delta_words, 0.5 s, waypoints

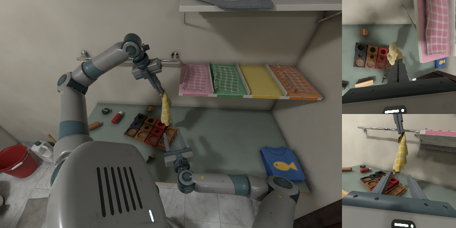R -13 652 503, -22 9 97, 97 0 22, 60. L -66 479 652, 36 93 11, 93 -35 -9, 2. Base. Camera 834, -2 71 71, 100 3 0

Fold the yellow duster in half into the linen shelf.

R up 1 tipaway 0 L right 0 tipaway 0 close 1 B500500500
